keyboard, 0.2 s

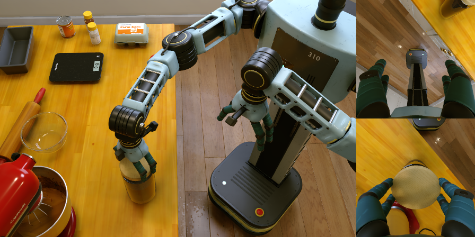R -124 888 456, 0 100 1, 72 0 -69, 85, tips 19 -50 131, 19 51 132, -19 52 132, -19 -50 132. L 172 731 479, 0 100 0, -72 0 69, 112, tips 19 66 131, 19 -66 131, -19 -66 131, -19 66 131. Camera 2003, 0 82 57, 100 0 0

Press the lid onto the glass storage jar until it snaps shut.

R> a1 x15
